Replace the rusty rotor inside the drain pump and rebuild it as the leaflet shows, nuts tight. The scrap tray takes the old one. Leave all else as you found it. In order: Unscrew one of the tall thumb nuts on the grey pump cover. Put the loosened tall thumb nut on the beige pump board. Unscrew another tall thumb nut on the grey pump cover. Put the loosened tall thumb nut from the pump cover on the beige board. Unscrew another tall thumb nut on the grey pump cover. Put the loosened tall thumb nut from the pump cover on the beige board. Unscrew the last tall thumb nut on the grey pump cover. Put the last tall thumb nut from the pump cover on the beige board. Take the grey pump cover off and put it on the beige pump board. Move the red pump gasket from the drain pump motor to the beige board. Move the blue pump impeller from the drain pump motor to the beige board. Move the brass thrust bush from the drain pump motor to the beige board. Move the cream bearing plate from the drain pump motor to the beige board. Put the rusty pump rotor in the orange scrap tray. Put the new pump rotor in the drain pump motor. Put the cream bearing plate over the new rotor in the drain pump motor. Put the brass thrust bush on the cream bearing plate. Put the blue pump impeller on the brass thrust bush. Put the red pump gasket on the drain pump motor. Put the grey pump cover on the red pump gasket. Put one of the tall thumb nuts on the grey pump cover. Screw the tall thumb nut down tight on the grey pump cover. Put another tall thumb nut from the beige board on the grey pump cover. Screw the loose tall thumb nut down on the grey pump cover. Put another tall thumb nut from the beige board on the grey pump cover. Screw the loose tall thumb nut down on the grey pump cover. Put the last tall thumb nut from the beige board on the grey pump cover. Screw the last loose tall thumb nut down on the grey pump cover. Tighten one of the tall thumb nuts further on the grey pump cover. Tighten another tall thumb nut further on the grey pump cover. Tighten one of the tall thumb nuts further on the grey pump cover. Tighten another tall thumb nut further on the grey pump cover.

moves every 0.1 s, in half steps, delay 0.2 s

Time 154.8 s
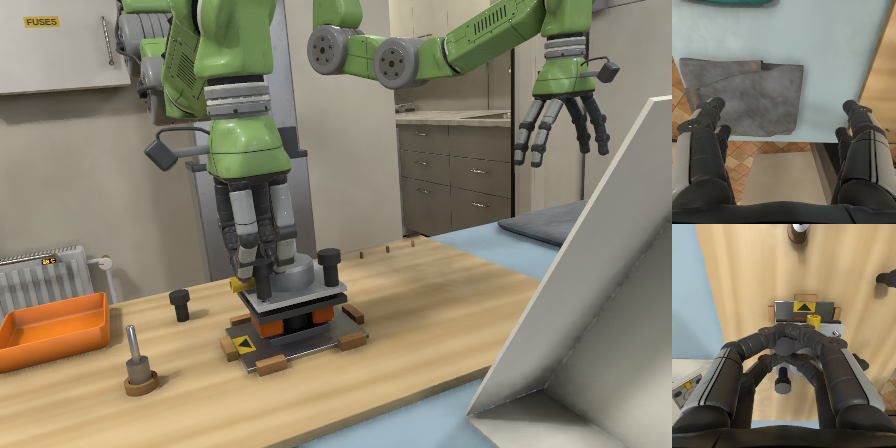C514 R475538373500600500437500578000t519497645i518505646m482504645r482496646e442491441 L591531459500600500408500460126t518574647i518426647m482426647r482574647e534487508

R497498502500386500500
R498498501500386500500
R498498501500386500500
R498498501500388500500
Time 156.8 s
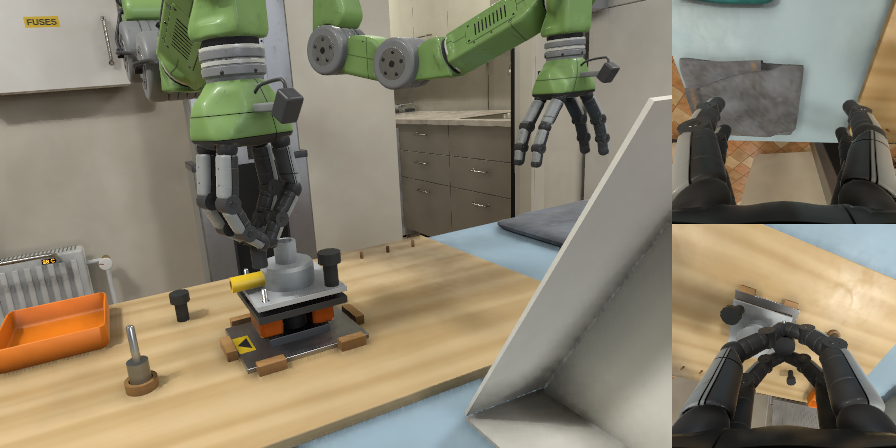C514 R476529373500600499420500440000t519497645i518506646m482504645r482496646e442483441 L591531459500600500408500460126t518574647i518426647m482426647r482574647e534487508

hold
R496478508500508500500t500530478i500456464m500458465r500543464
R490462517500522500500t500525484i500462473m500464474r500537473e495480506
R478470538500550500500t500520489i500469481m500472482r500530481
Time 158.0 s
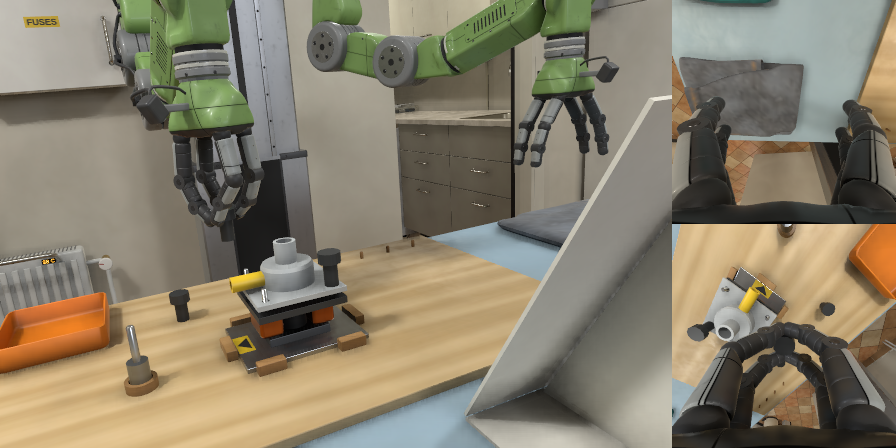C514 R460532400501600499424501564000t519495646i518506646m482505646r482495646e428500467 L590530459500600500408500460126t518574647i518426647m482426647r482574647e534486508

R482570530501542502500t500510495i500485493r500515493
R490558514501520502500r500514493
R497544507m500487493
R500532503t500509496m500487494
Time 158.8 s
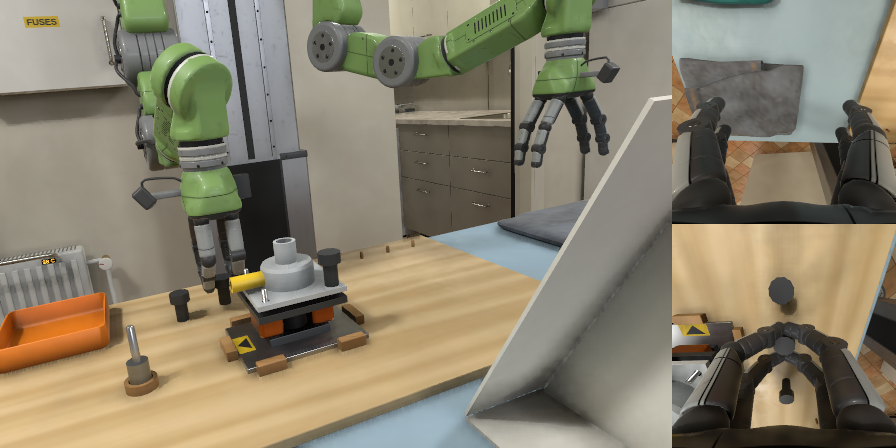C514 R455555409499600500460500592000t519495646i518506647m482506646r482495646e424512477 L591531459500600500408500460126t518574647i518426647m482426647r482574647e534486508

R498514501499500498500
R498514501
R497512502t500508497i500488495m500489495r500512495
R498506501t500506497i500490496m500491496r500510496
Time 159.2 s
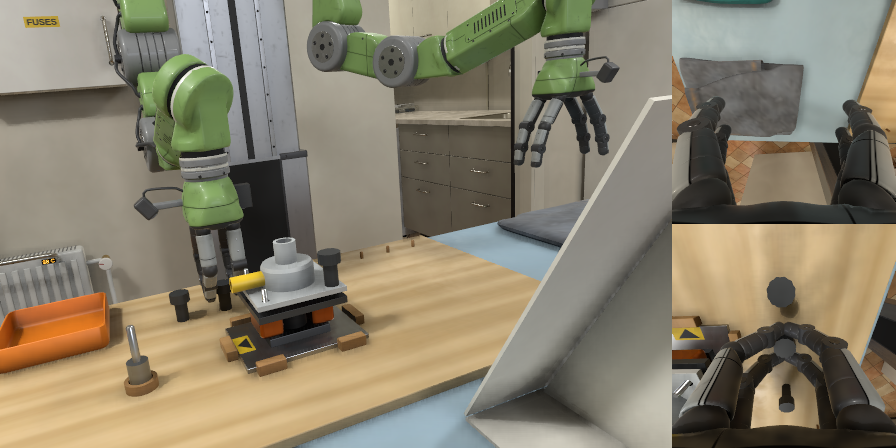C514 R455558409500600500460500592000t519495646i518506647m482506646r482495646e423513477 L590530459500600500408500460126t518574647i518426647m482426647r482574647e534486508

R498502501t500507496i500488495m500489495r500511495
Rt500509496i500487494m500488495r500513494
Rt500510496i500485493m500487494r500514493
Rt500509496i500486493
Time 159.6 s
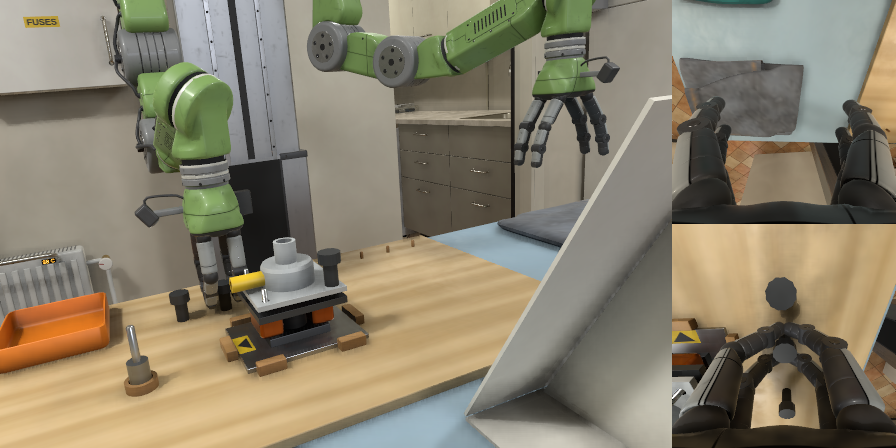C514 R455560409500600500460500592000t519495647i518506647m482506646r482495647e423513478 L590530459500600500408500460126t518574647i518426647m482426647r482574647e534486508

Rt500504497i500492495m500493496r500508495
Rt500495499i500503498m500503499r500497499
Rt500489500i500510500m500510500r500489500
Rt500489501i500511501m500511501r500489501
Rr500491501
hold
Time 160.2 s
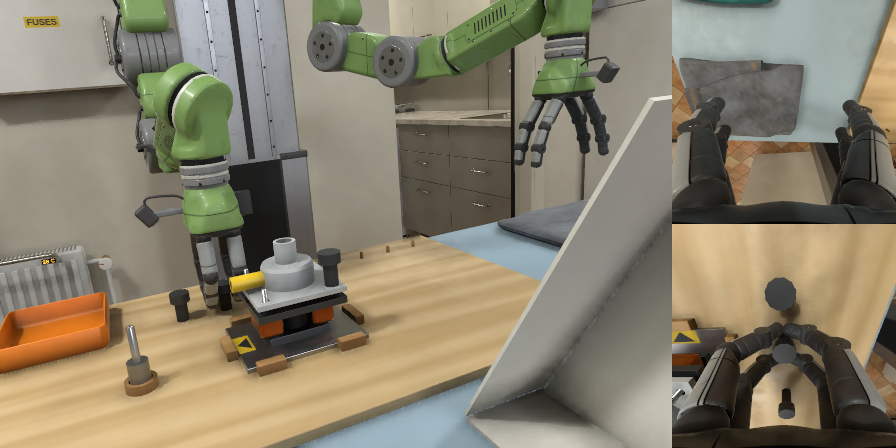C514 R455560409500600500460500592007t519488646i518511646m482511646r482490646e423513478 L590531459500600500408500460126t518574647i518426647m482426647r482574647e534486508

hold
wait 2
R498498501
R498494501
R498490501
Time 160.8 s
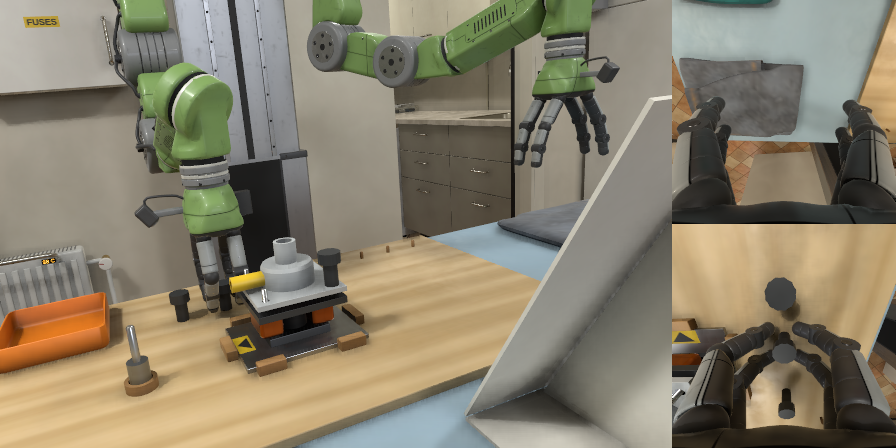C514 R455560409500600500460500592018t519483647i518517647m482517647r482483647e423513478 L590530459500600500408500460126t518574647i518426647m482426647r482574647e534486508

R500482503
R500474503
R498466501
R498462501500504500500
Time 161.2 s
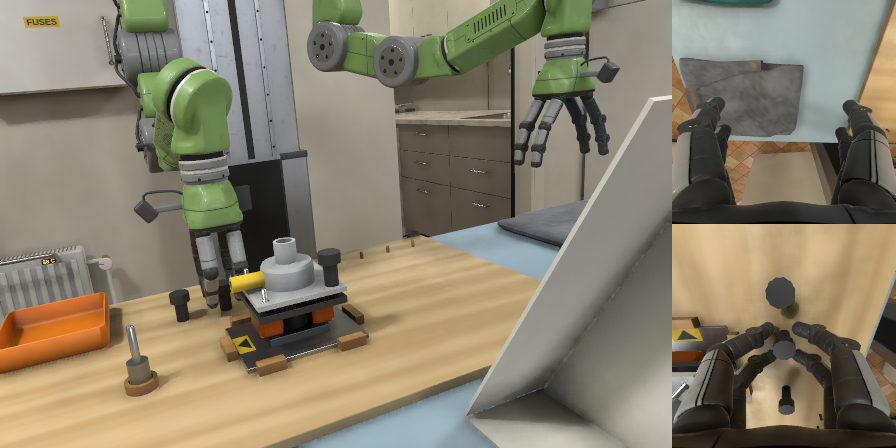C514 R455557409500600500460501592018t519483647i518517647m482517647r482483647e423513477 L590530459500600500408500460126t518574647i518426647m482426647r482574647e534486508

R507460495500522500500
R516462488500546500500
R527462479501572502500
R535460473503592500500
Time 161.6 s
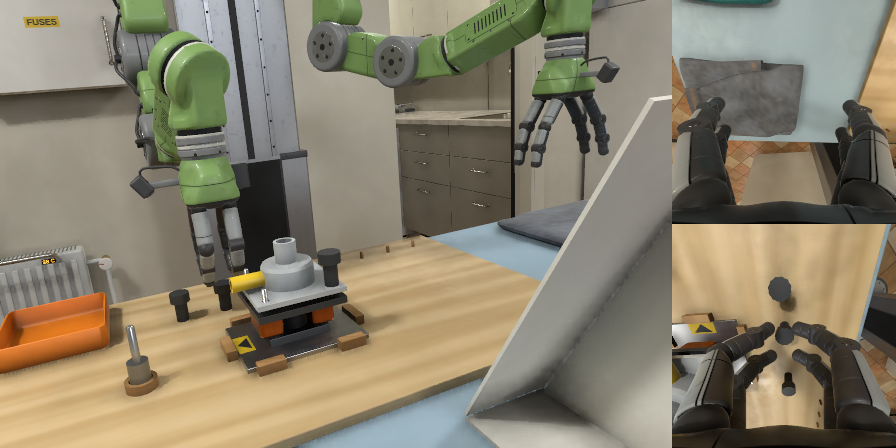C514 R456548408500600499471501596018t519483647i518517647m482517647r482483647e425510474 L590530459500600500408500460126t518574647i518426647m482426647r482574647e534486508

R538458471500604500500
R538456471500610500500
R538456471499610498500
R538458471499610498500
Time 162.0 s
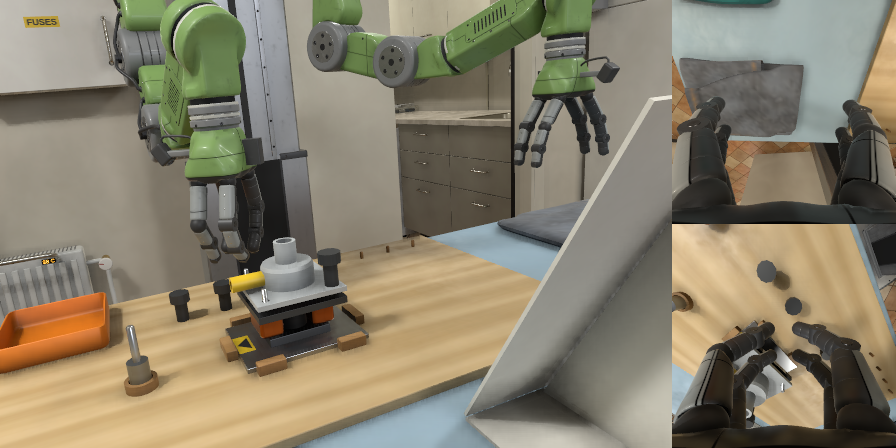C514 R465539401499600500551500586018t519483647i518517647m482517647r482483647e431504465 L591531459500600500408500460126t518574647i518426647m482426647r482574647e534486508

R540462469500612500500
R540468469500612500500
R540480469499610498500
R540490469499610498500
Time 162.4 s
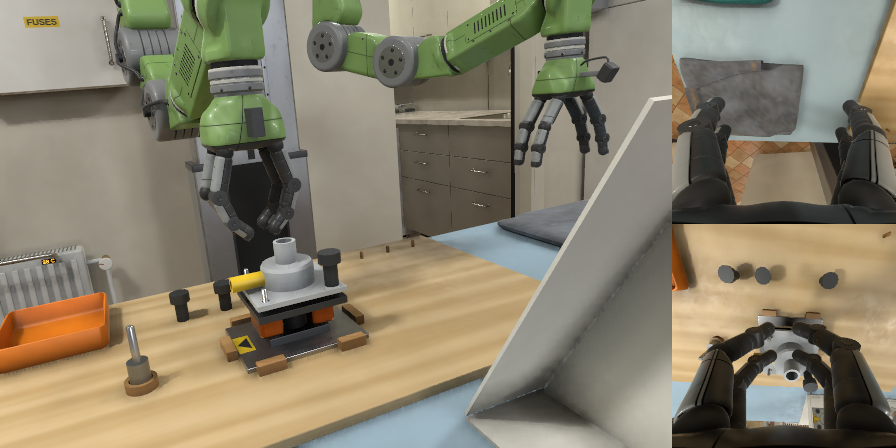C514 R473531395499600500596501529018t519483647i518517647m482517647r482483647e438496456 L590530459500600500408500460126t518574647i518426647m482426647r482574647e534486509

R538496471499610498500
R538498471499610498500
R536498472497606500500
R534496476497602500500
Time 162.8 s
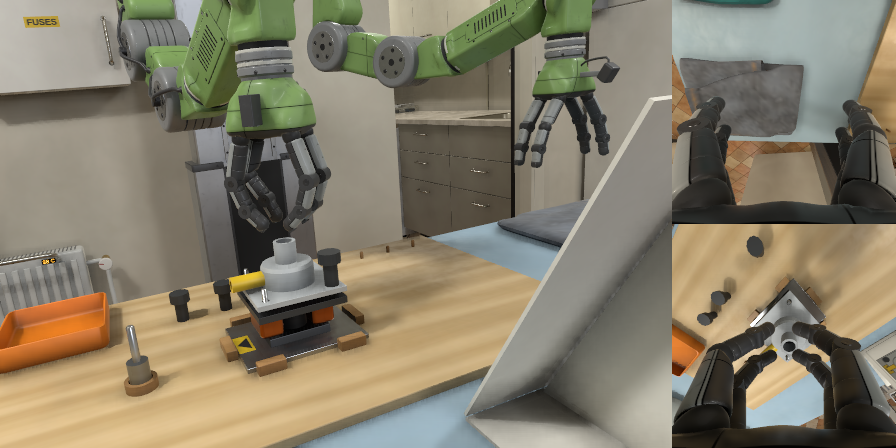C514 R483530388499600501586501448019t519483647i518517647m482517647r482483647e445495448 L591531459500600500408500460126t518574647i518426647m482426647r482574647e534486509

R528500478499590498500
R523504481499576498500
R518516487499556498500
R510528493497538500500
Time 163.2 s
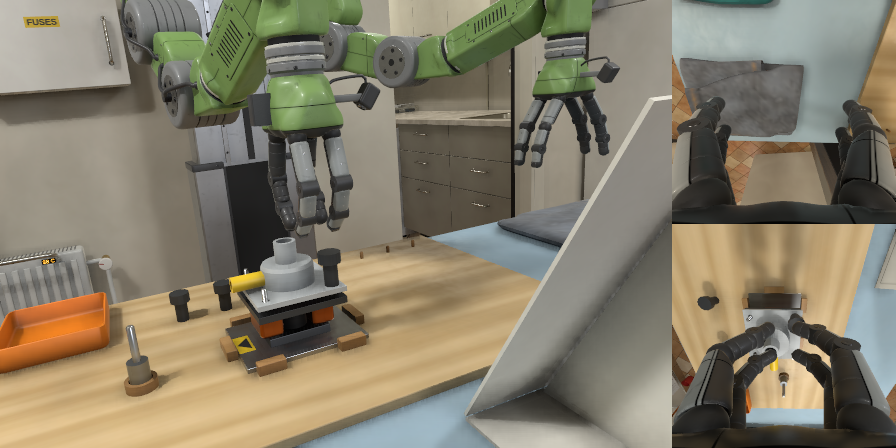C514 R491530382500600501530501405019t519483647i518517647m482517647r482483647e450492442 L591531459500600500408500460126t518574647i518426647m482426647r482574647e534486509

R503532498497520500500
R500528500
R497520502
R497514502
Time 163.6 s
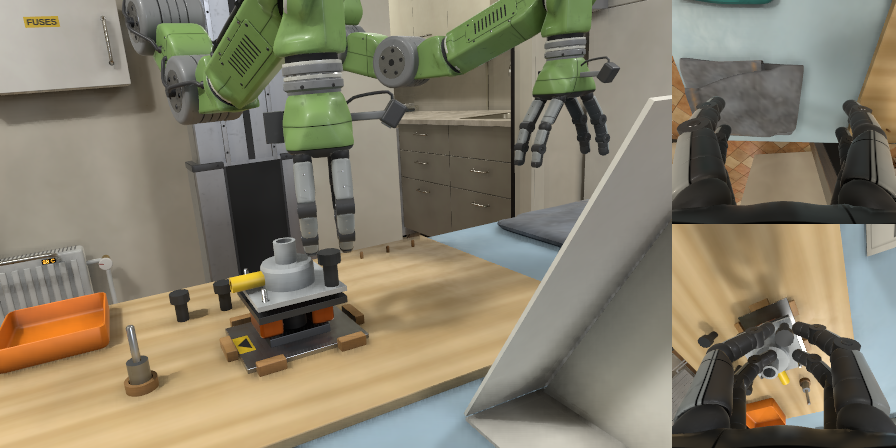C514 R493536380499600501505501400019t519483647i518517647m482517647r482483647e451493442 L591531459500600500408500460126t518574647i518426647m482426647r482574647e534486509

R497508502
R497506502
hold
Rr500499501
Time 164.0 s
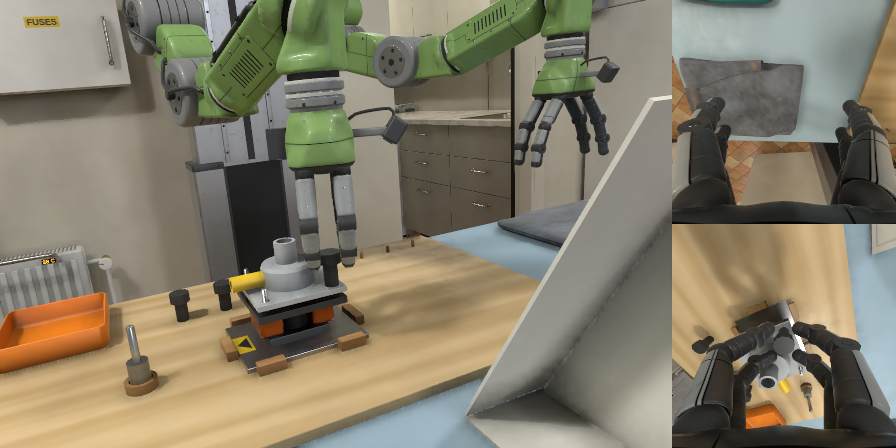C514 R493539380500600500505500400019t519483647i518517647m482517647r482484646e450493443 L591530459500600500408500460126t518574647i518426647m482426647r482574647e534486509

Rr500498501
hold
Rt500504500i500497500m500497500r500501501
Rt500506500i500494500m500494500r500503501
Rt500506500
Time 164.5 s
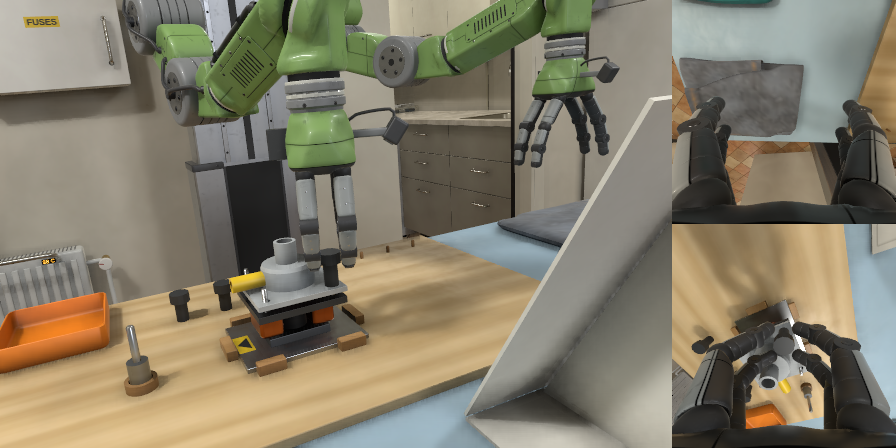C514 R493539380500600500505500400016t519484647i518516647m482516647r482484646e451493442 L591531459500600500408500460126t518574647i518426647m482426647r482574647e534486508

Rt500506500i500494500m500494500r500504501
Rt500506500i500494500m500494500r500504501
Rt500506500i500494500m500494500r500504501
R494500502500496500500t500505499i500494499m500499499r500505500
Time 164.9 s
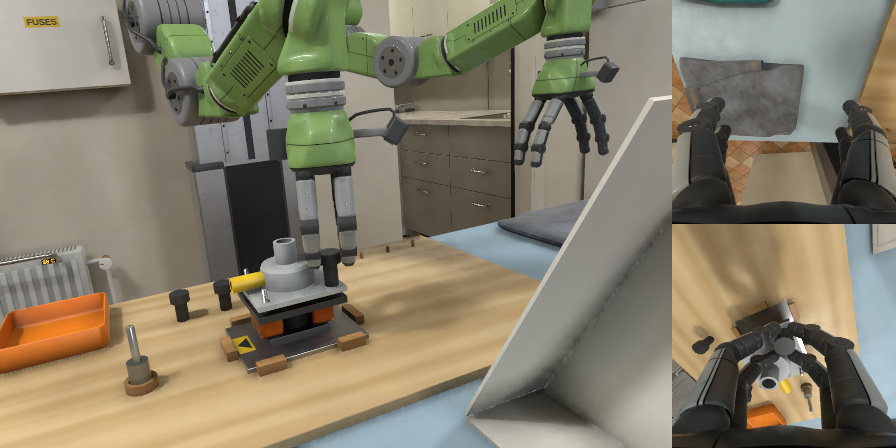C514 R494539380500600500506500400003t519491647i518510647m482510647r482488647e451493443 L591531459500600500408500460126t518574647i518426647m482426647r482574647e534486509

R494500502500478500500r500506499
R494500502499454498500m500501499r500507499
R496500501499424498500m500498499r500502499
R496500501500398500500t500511495i500484492m500485494r500514493
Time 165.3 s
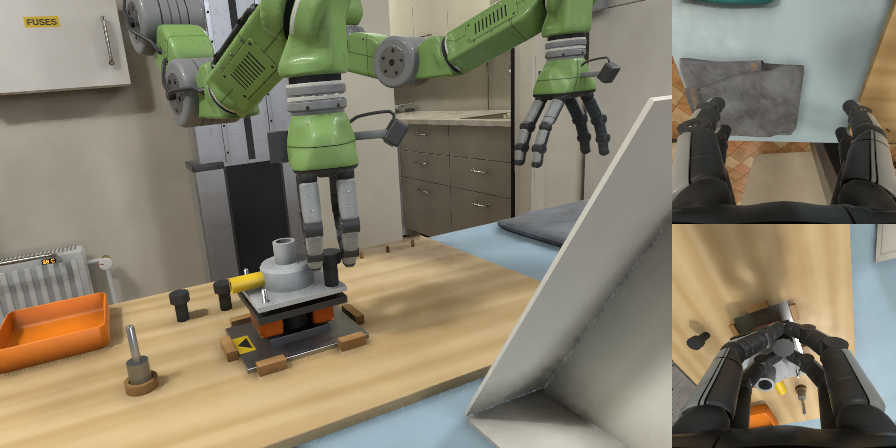C514 R494539380500600500523500403000t519494647i518507647m482509646r482491647e450493443 L591531459500600500408500460126t518574647i518426647m482426647r482574647e534486509

R497498500502386499500t500522487i500468480m500469482r500529482
R498498501500386500500t500533476i500455463m500458466r500541466
R498498501500386500500t499534474i500453459m500457463r500543463
R497498502500384500500t499533475m500458464
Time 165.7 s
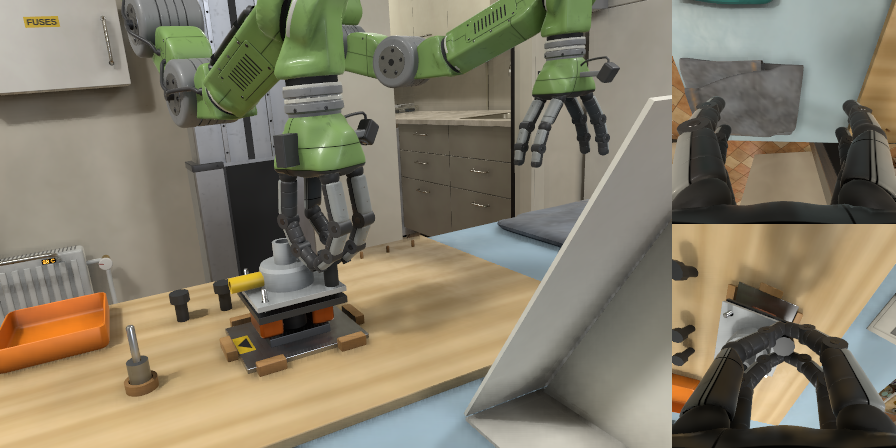C514 R493540380500600500586500450000t519497646i518506646m482504645r482495645e450493443 L591531459500600500408500460126t518574647i518426647m482426647r482574647e534486509

R497496502500386500500m500459465r500542464
R498496501500386500500
R498498501500386500500
R498498501500386500500
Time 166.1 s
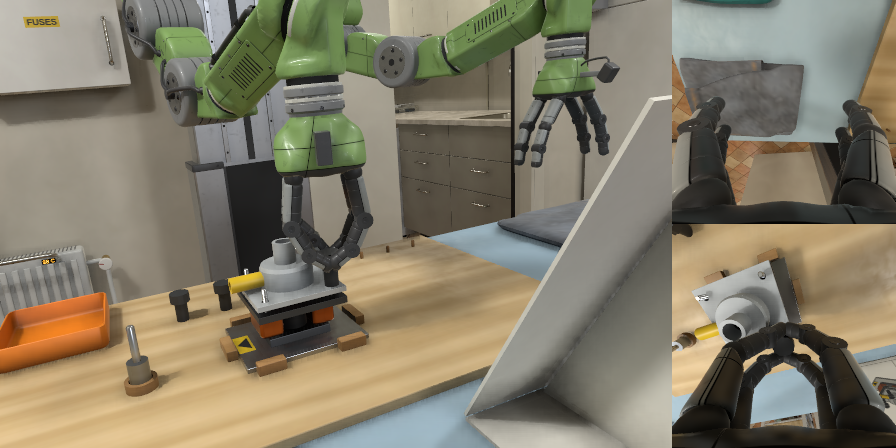C514 R493540380500600500594500534000t519497645i518506646m482504644r482495645e450493443 L591530459500600500408500460126t518574647i518426647m482426647r482574647e534486509

R497496500500384500500
R497498500500386500500
R497498500499386498500
R498496501499386498500
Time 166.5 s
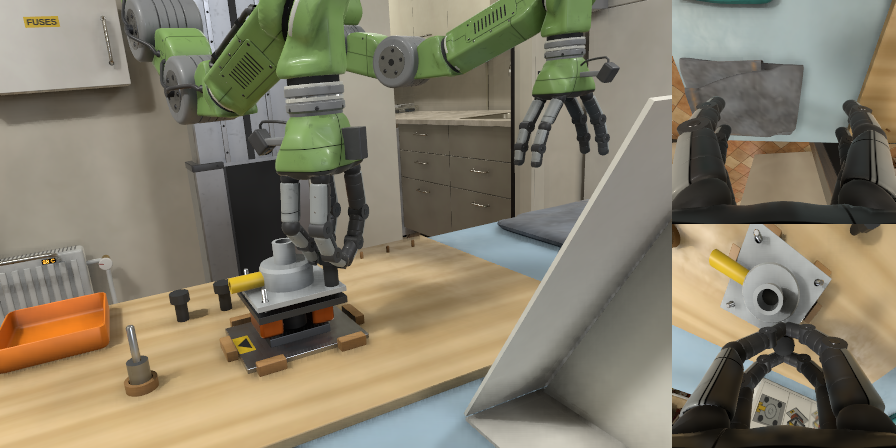C514 R493540380500600500524500597000t519498645i518506646m482504644r482495645e450492443 L591530459500600500408500460126t518574647i518426647m482426647r482574647e534486509

R498496501500384500500
R498498501500386500500
R498498501500386500500e499500498
R498498501499384498500
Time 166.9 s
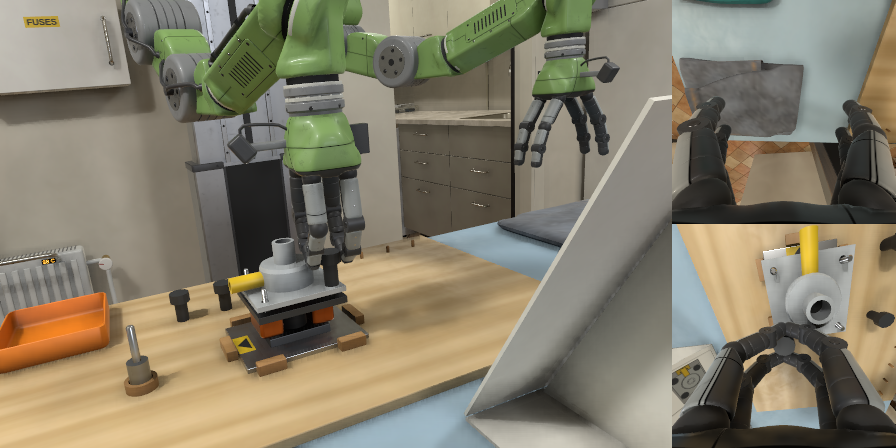C514 R493540380500600500450500587000t519498645i518506646m482504644r482495645e450491443 L591531459500600500408500460126t518574647i518426647m482426647r482574647e534486509

R498498501499384498500
R498498501500386500500
R498498501500386500500
R498498501500386500500
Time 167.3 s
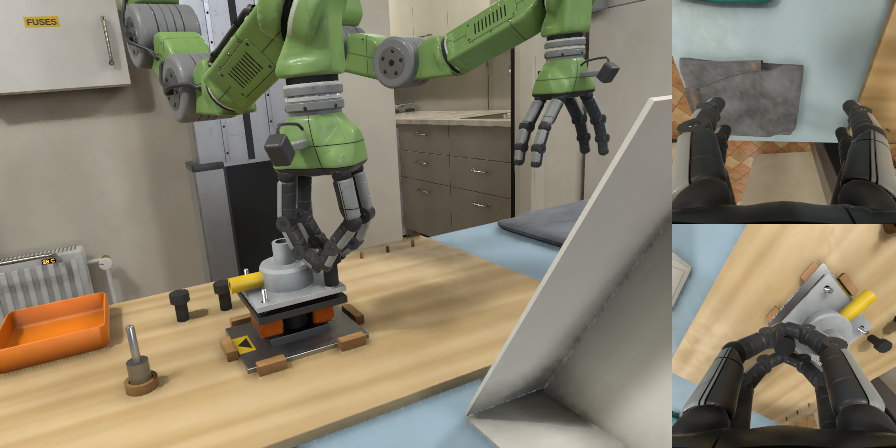C514 R493540380500600500402500518000t519498645i518506646m482504644r482495645e450491443 L590530459500600500408500460126t518574647i518426647m482426647r482574647e534486509

R497498500500384500500
R497498500500390500500
R497498500499420498500
R498498501499452498500
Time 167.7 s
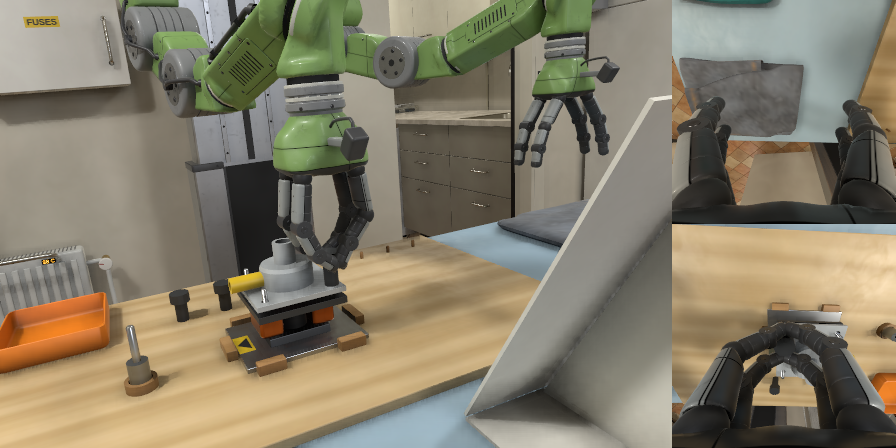C514 R493539380500600500422500437000t519497645i518506646m482504644r482495645e450489443 L591530459500600500408500460126t518574647i518426647m482426647r482574647e534486509

R498498501500466500500
R497498500500468500500
R497498500500468500500t500530478i500456463m500461468r500540467
R498498501500468500500t500531477i500455462r500541466
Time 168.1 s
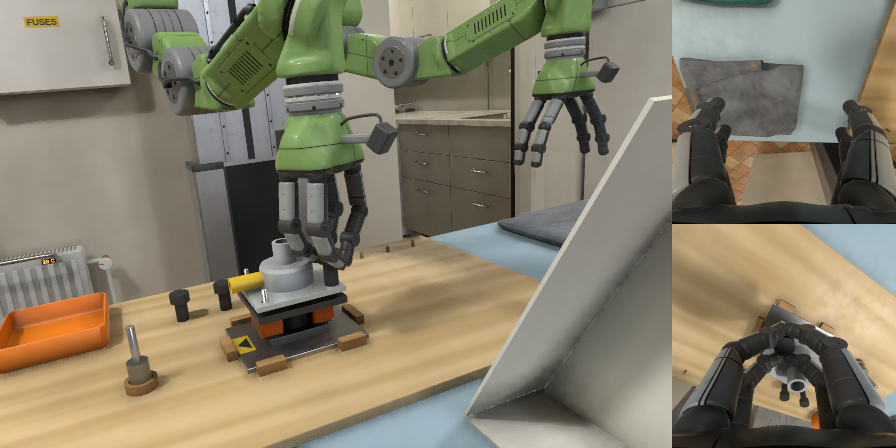C514 R493539380500600500446500416000t519497645i518506646m482504644r482495645e450489443 L591531459500600500408500460126t518574647i518426647m482426647r482574647e534486509

R500498500500470500500t500532476i500454460m500459465r500542464
R497498500500482500500e500484497 Le502502499
R497498500500494500500
hold
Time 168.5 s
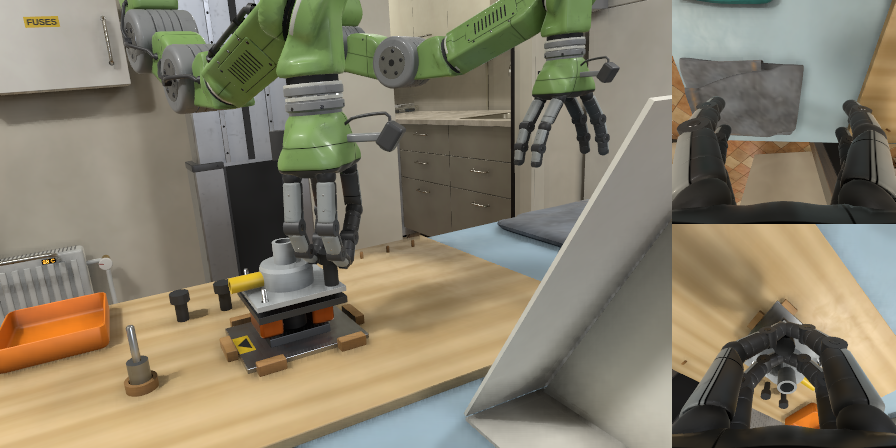C514 R493539380500600500464500407000t519497645i518506646m482504644r482495645e450487443 L590530459500600500408500460126t518574647i518426647m482426647r482574647e534487508

R498498501t499529479i500456465m500462470r500539469
Rt499530478i500455463m500461468r500541467
R498498501500508500500t499523484i500463473m500468477r500533476
R498498501500520500500t500506495i500484490m500488493r500513492
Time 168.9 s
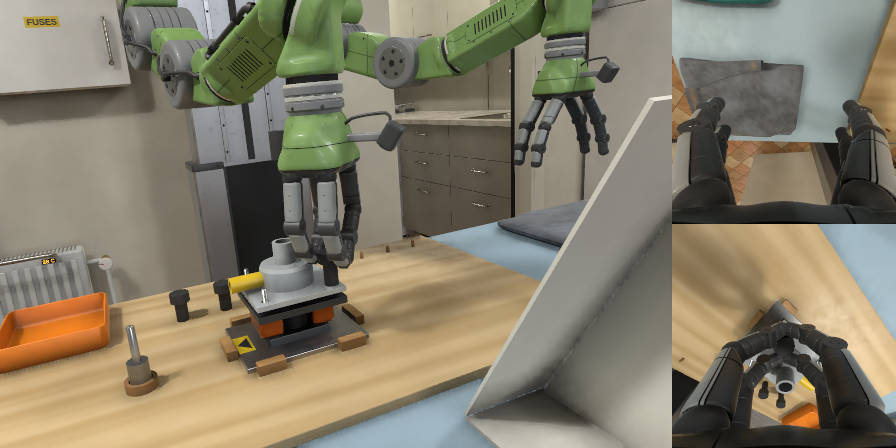C514 R493539380500600500465500406000t519497645i518506646m482504644r482495645e450487443 L591531459500600500408500460126t518574647i518426647m482426647r482574647e534487508

R498494501499556498500t500492500i500504499m500506501r500495500
R498490501499594498500t500491501i500508500m500509502r500492501
R500488503500612500500i500508501r500493502
R500488503500616500500r500494502
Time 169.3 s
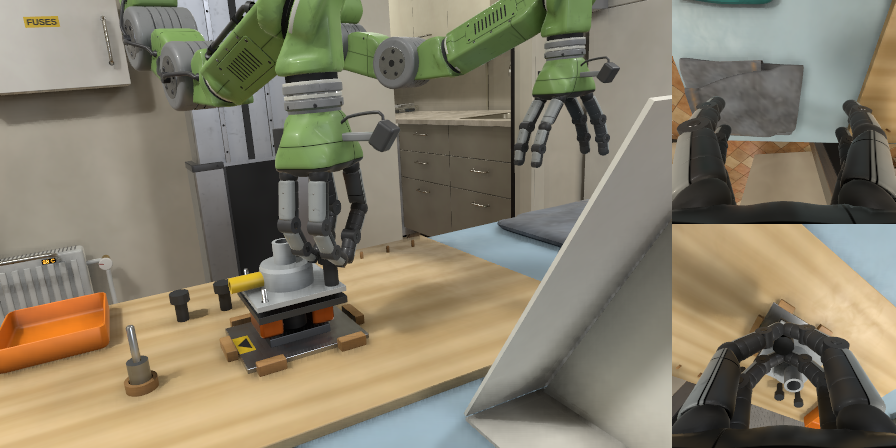C514 R493539380500600500430500428001t519491645i518508645m482508645r482492645e449488444 L590531459500600500408500460126t518574647i518426647m482426647r482574647e534487508

R497494502500618500500r500498501
R497496502500618500500
R497498502500616500500
R497500502500616500500
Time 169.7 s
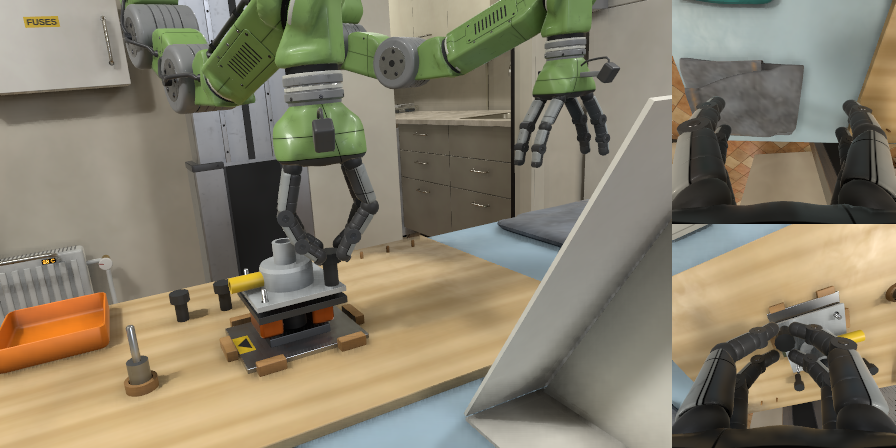C514 R493537380500600500400500510010t519487646i518513646m482513646r482487646e450489443 L591531459500600500408500460126t518574647i518426647m482426647r482574647e534487509

R498498501500618500500
R498498501500618500500
R498498501500616500500
R498498501500616500500
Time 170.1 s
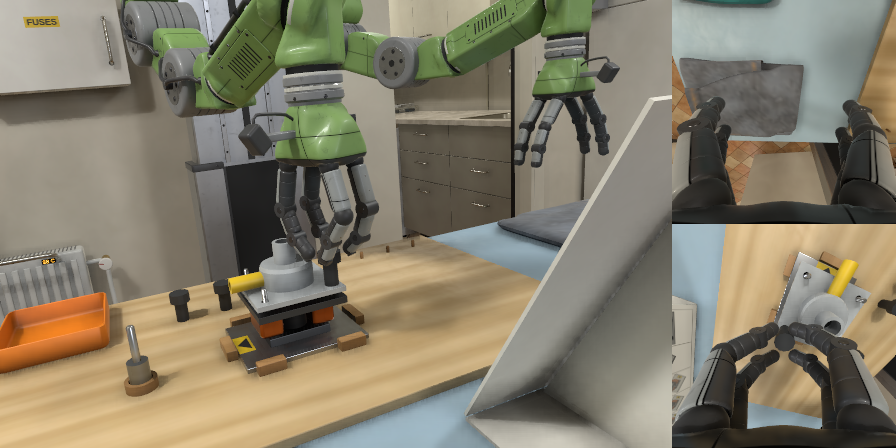C514 R493537380500600500445500583010t519487646i518513646m482513646r482487647e450490443 L591531459500600500408500460126t518574647i518426647m482426647r482574647e534487509

R497498502500616500500
R496498501500618500500
R497498500500618500500
R498498501500618500500
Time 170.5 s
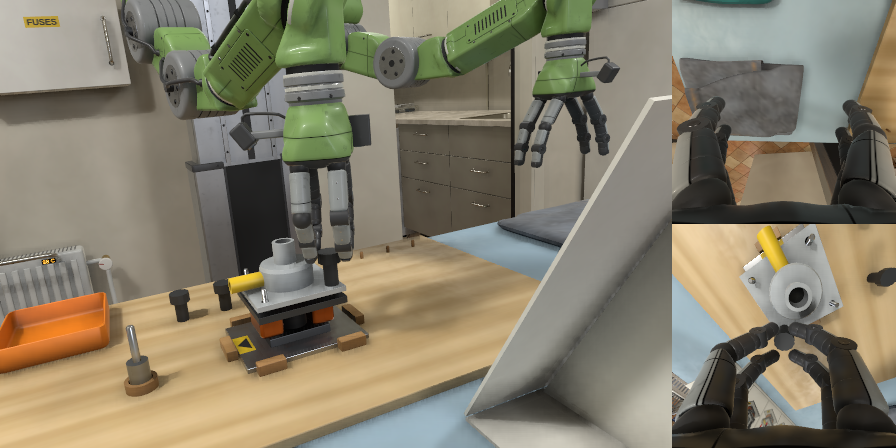C514 R493537380500600500530500595010t519487646i518513646m482513646r482487647e450490443 L591531459500600500408500460126t518574647i518426647m482426647r482574647e534487509

R498498501500616500500
R497500502500616500500
R497500502499616498500
R497498502499616498500
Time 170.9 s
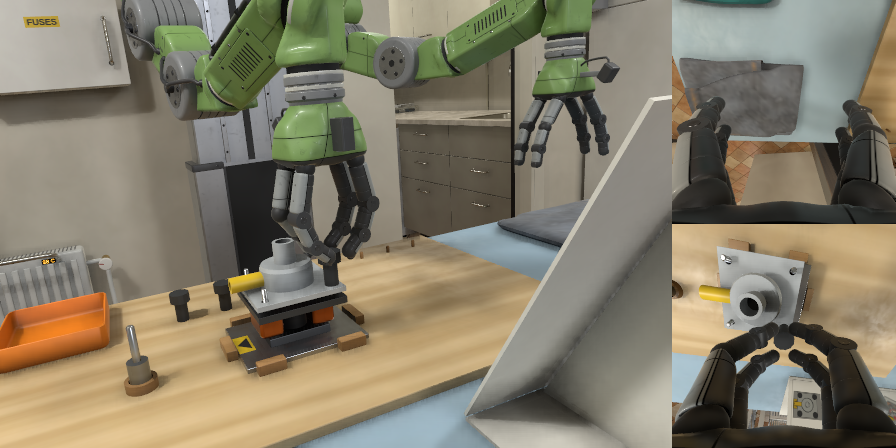C514 R493537380499600500593501536010t519487646i518513646m482513646r482487647e450491442 L591531459500600500408500460126t518574647i518426647m482426647r482574647e534487509

R497498502500616500500
R498498501500618500500
R497502502500616500500
R497508502500616500500
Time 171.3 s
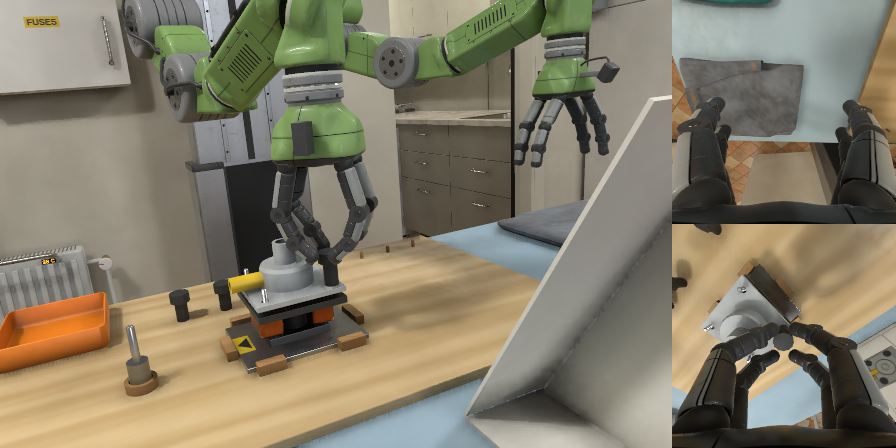C514 R493537380500600500581500441010t519487646i518513646m482513646r482487647e450492442 L591531459500600500408500460126t518574647i518426647m482426647r482574647e534487509

R497508502500618500500
R498508501499612498500
R498504501499572498500
R497500502500526500500
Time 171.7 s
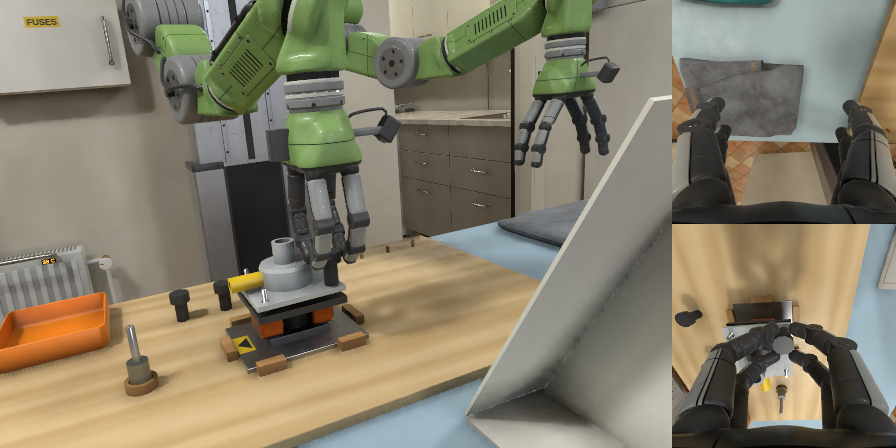C514 R493539380500600500518500402010t519487646i518513646m482513646r482487646e450492443 L591531459500600500408500460126t518574647i518426647m482426647r482574647e534487509

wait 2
Rt500502500i500499500m500498500r500502500
Rt500504500i500496500m500496500r500505500
Rt500504500
Rt500504500i500496500m500496500r500505500
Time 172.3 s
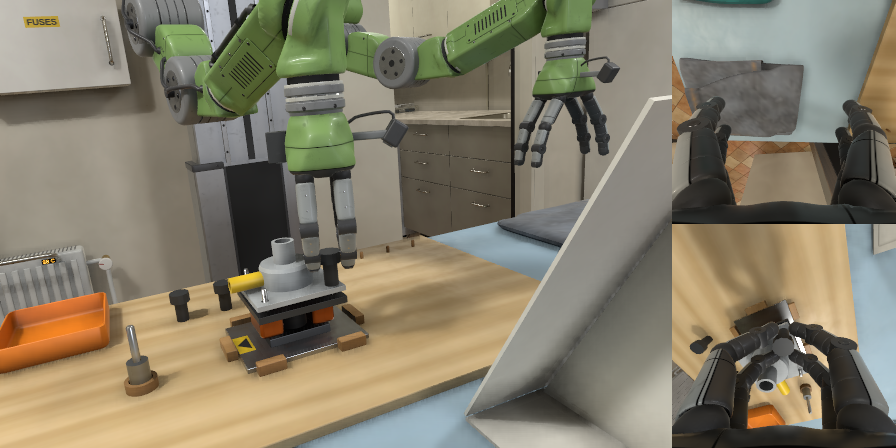C514 R493539380500600500506500400009t519488646i518513646m482512646r482488646e450492443 L591531459500600500408500460126t518574647i518426647m482426647r482574647e534487509

Rt500504500i500496500m500495500r500505500
Rt500504500i500496500r500505500
Rt500503500i500496500m500496500
R498498501500482500500t500505498i500492497m500492497r500509496
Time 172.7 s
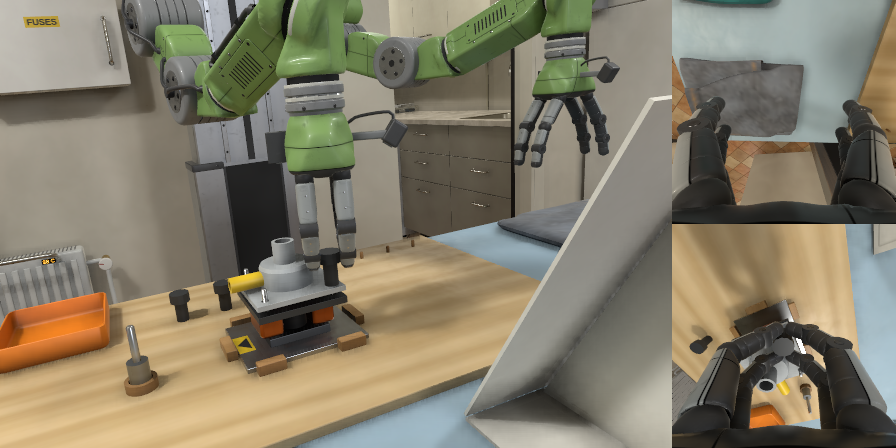C514 R493539380500600500506500400000t519494647i518508647m482507647r482493647e450492443 L591531459500600500408500460126t518574647i518426647m482426647r482574647e534487509

R498498504500458500500t500515492i500478488m500478488r500523487
R498498504499426498500t500518490i500475485m500474485r500527484
R498498501499400498500t500520488i500471482m500470481r500531481
R498498501500390500500t499523486i500467478m500467477r500535476
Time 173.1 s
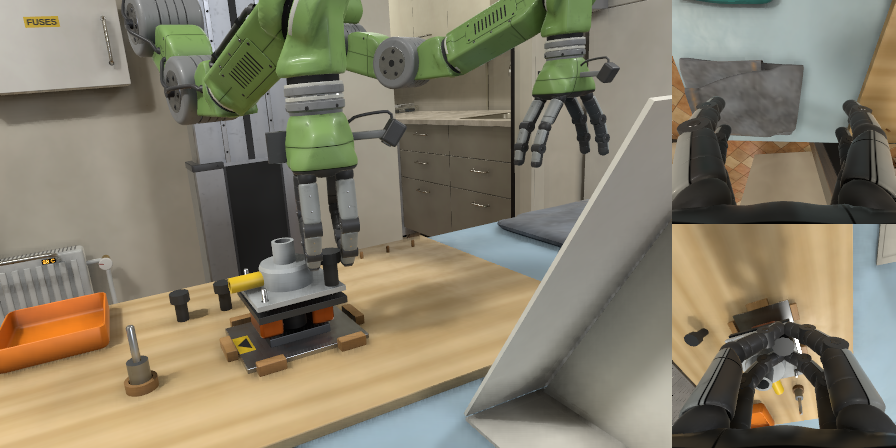C514 R493540380500600500529500404000t519496646i518506646m482505646r482495647e450493443 L591531459500600500408500460126t518574647i518426647m482426647r482574647e534487509

R498498501500386500500t499526483i500463474m500463473r500538472
R498498501500384500500t499528480i500460469m500460468r500542467
R498498501500384500500t500531477i500456464m500457463r500545462e504502495
R497498502500386500500t500532476i500455461m500456461r500546459
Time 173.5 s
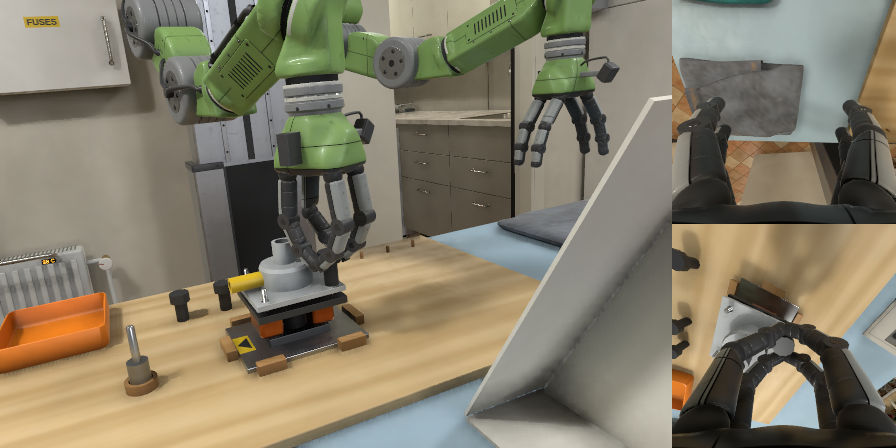C514 R493539380500600500591500458000t519497645i518506646m482504646r482495646e450492443 L591530459500600500408500460126t518574647i518426647m482426647r482574647e534487509

R497496502500386500500
R498496501500386500500
R498498501500386500500
R497498502500384500500
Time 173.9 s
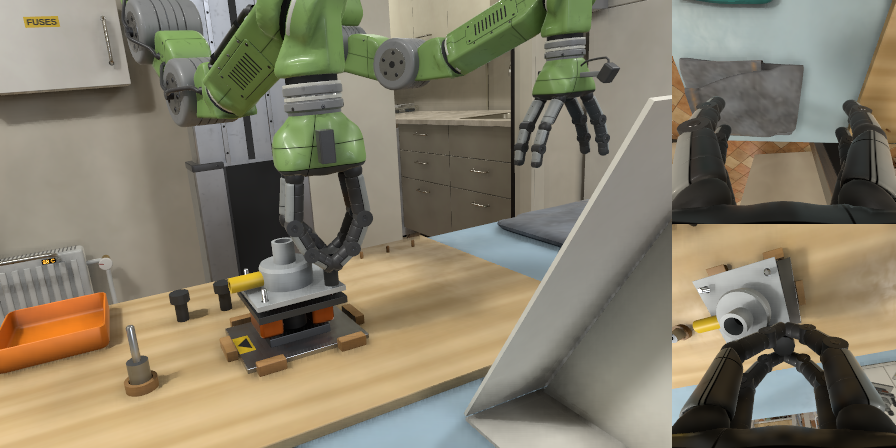C514 R493539380500600500591500542000t519497645i518506646m482504646r482495646e450492443 L591531459500600500408500460126t518574647i518426647m482426647r482574647e534487508

R497498502498384501500
R498498501500386500500
R498496501500386500500
R498498501500386500500
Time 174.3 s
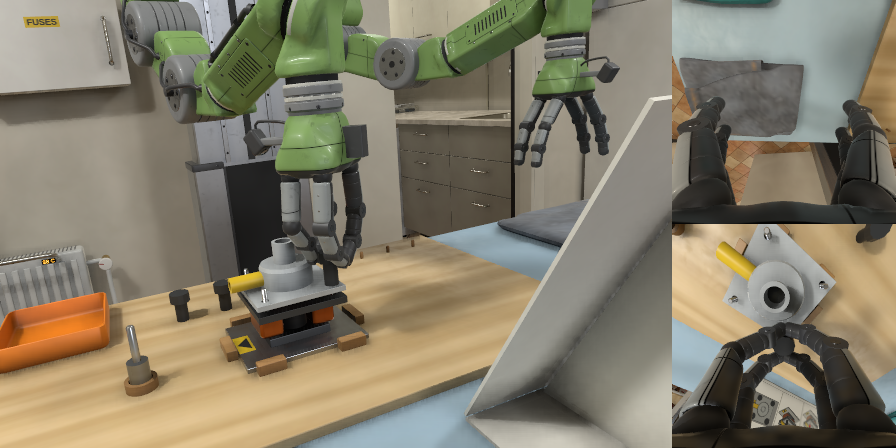C514 R493539380500600500526500597000t519497645i518506646m482504646r482495646e450491443 L591531459500600500408500460126t518574647i518426647m482426647r482574647e534487508

R498498501500386500500
R498498501499386498500
R498498501499386498500e500502500 Le502498499
R497498502500384500500
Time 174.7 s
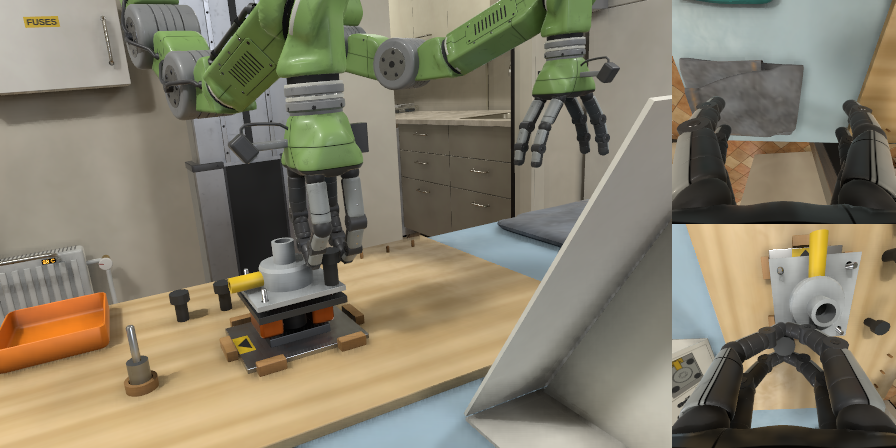C514 R493539380500600500434500576000t519497645i518506646m482504646r482495646e450490443 L591530459500600500408500460126t518574647i518426647m482426647r482574647e534487508

R498498501500384500500
R498498501500386500500
R497498502500386500500
R497498502500386500500
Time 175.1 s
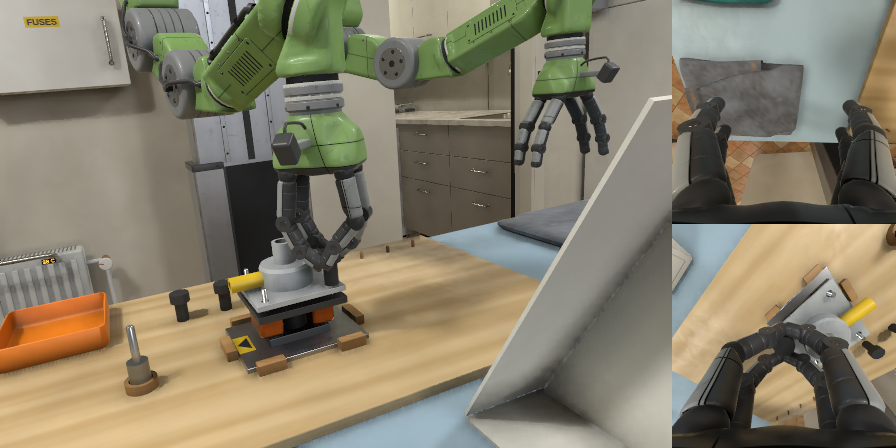C514 R493539380500600500400500509000t519497645i518506646m482504646r482495646e450489443 L591531459500600500408500460126t518574647i518426647m482426647r482574647e534487508

R498498501499386498500
R498498501499390498500
R498498501500396500500
R498498501500426500500
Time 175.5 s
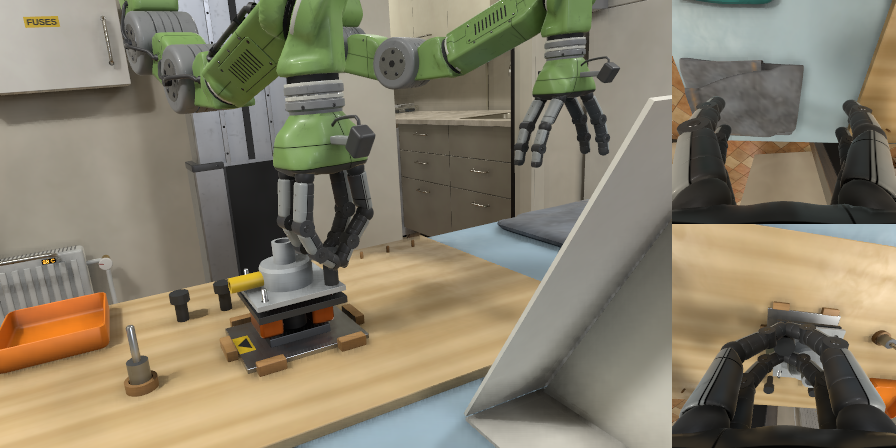C514 R493539380500600500429500430000t519497645i518506646m482504646r482495646e449488444 L591531459500600500408500460126t518574647i518426647m482426647r482574647e534487508

R498498501500468500500
hold
Rt499527482i500460470m500462470r500540469
Rt499524484i500463474m500464473r500538472
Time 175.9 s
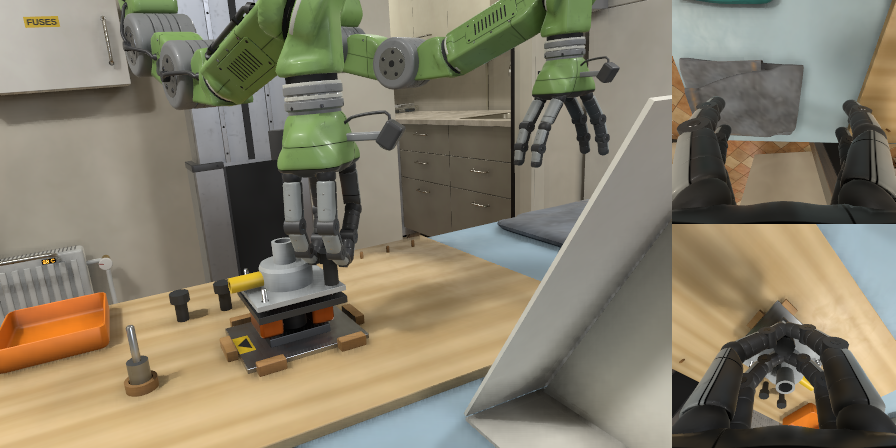C514 R493539380500600500465500406000t519497645i518506646m482504646r482495646e449487444 L591531459500600500408500460126t518574647i518426647m482426647r482574647e534487508

R498498501500506500500t500521487i500467478m500468478r500534477
R498496501500512500500t500508494i500483490m500484490r500517489
R498494501500542500500t500494500i500501499m500503499r500498498
R498490501500584500500t500490502i500507501m500509501r500492501
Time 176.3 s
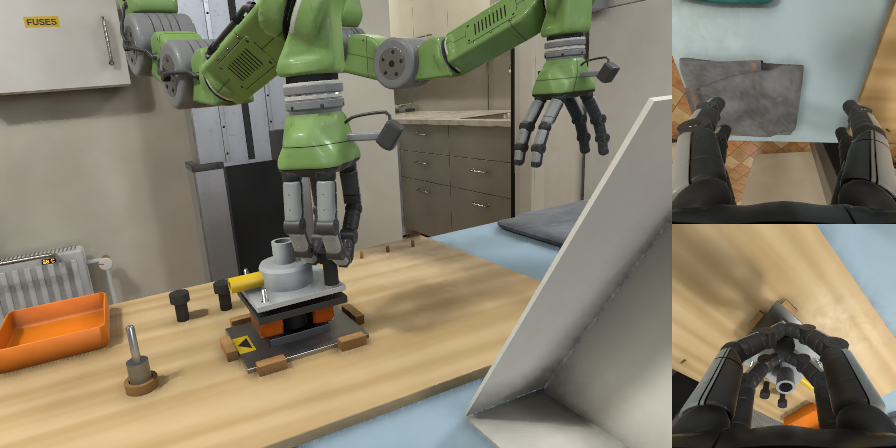C514 R493539380500600500461500408000t519496645i518506646m482505646r482495646e450487444 L591531459500600500408500460126t518574647i518426647m482426647r482574647e534487508

R498488501500610500500t500493501r500492501
R498488501499616498500t500495501
R497494502500616500500
R497498502500618500500m500501500r500499500
